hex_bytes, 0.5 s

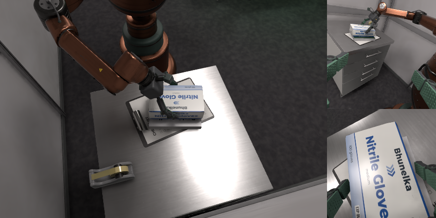R 41 765 440, 57 82 0, 0 0 -100, 138. L 250 560 1072, -54 33 -77, -82 -4 57, 138. Camera 839, -1 88 47, 100 1 0

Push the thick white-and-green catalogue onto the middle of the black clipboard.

9376C6682624803A99000800800800800800800000
